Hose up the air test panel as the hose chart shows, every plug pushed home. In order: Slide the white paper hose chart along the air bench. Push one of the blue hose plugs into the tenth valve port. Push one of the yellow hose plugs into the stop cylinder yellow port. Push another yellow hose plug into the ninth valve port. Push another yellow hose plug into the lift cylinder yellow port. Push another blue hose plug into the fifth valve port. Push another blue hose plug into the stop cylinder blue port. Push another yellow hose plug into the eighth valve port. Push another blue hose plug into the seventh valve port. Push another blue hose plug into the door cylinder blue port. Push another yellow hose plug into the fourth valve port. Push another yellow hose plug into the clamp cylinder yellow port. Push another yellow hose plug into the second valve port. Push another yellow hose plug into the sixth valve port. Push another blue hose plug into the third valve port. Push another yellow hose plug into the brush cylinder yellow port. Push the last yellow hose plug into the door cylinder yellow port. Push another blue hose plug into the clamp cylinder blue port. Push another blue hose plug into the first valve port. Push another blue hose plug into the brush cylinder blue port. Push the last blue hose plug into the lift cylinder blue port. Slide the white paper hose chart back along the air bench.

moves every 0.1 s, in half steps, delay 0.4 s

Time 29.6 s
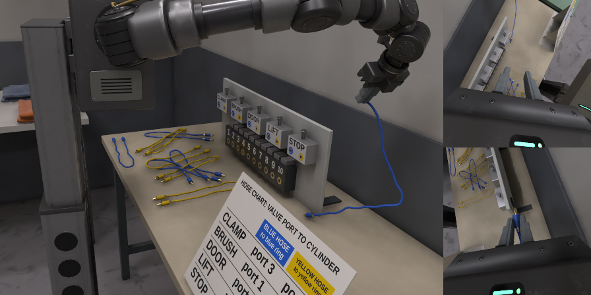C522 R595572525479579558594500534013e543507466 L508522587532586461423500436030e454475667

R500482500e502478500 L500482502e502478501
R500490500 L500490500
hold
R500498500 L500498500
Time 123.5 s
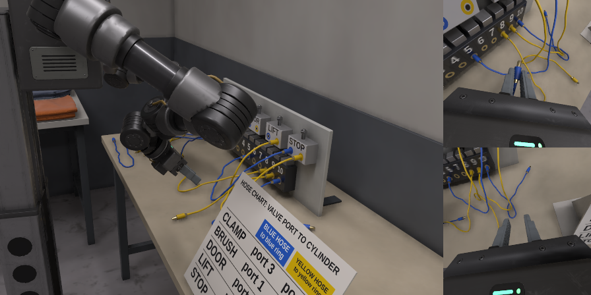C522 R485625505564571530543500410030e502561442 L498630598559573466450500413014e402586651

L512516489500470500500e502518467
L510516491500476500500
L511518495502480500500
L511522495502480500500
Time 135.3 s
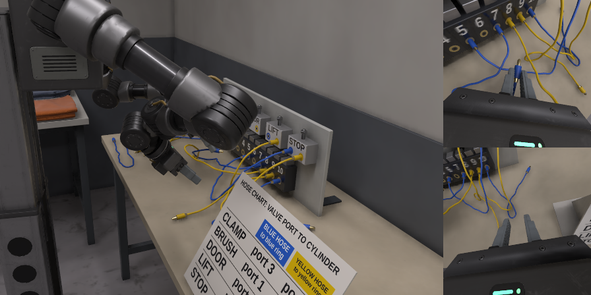C522 R485625505564571530543500410030e502561442 L498640598561577478467499406014e395600632

L522454532500466502500
L526464529500466502500e575490479
L531482525502466501500e560490483
L536498520502468501500e536492495
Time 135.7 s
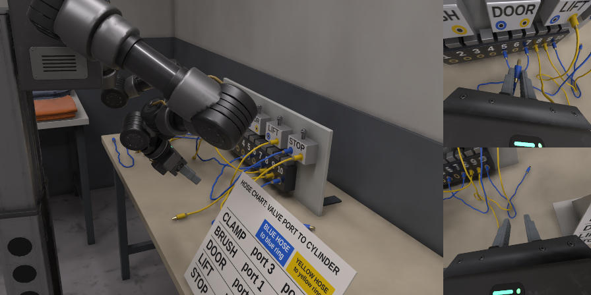C522 R485625505564571530543500410030e502561442 L503623610565576501502499400014e402600632

L536512512500474500500e520480530
L530520505500480500500e516464558
L524526504500488500500e517458562
L519528503500494500500e517462551
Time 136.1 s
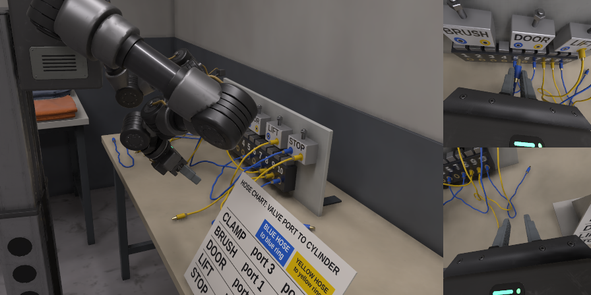C522 R485626505564571530543500410030e502561442 L509617617562577518528500404014e416598628

L515524501500496500500
L510518498
L504510499
hold
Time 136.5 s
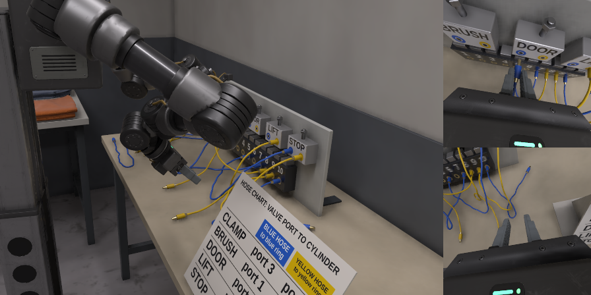C522 R485625505564571530543500410030e502561442 L516622618558577527541500409014e421591637

hold
hold
hold
hold
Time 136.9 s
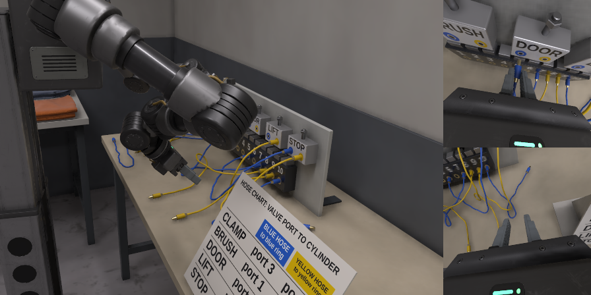C522 R485626505564571530543500410030e502561442 L518625618558577527543500409014e423587642

hold
L502500501
L507500502
L509500504
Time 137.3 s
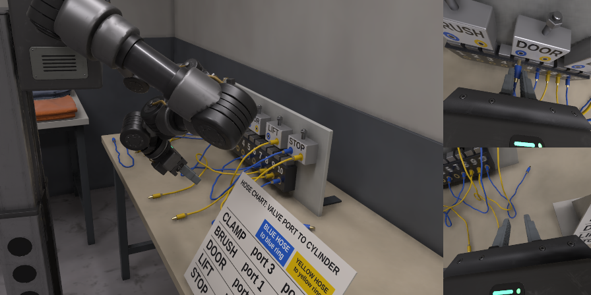C522 R485626505564571530543500410030e502561442 L518625618558577527542500409014e423587642

L511500503
L511500503
L510500506
L510500506
L510500506
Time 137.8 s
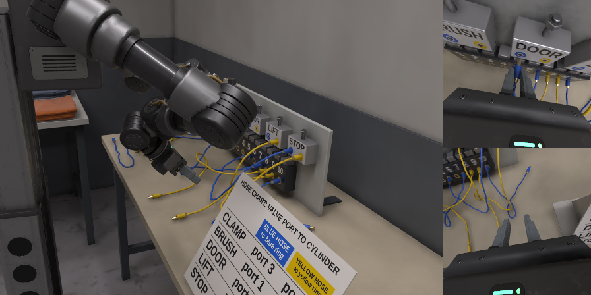C522 R485625505564571530543500410030e502561442 L519625619558577527542500409014e424586642

L509498504
L514498507
L516500506
L514500507
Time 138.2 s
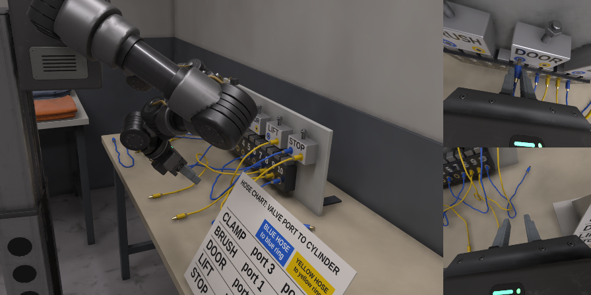C522 R485625505564571530543500410030e502561442 L521625620558577527542500409014e426585642

L514500505
L516500508
L519500510
L521502509
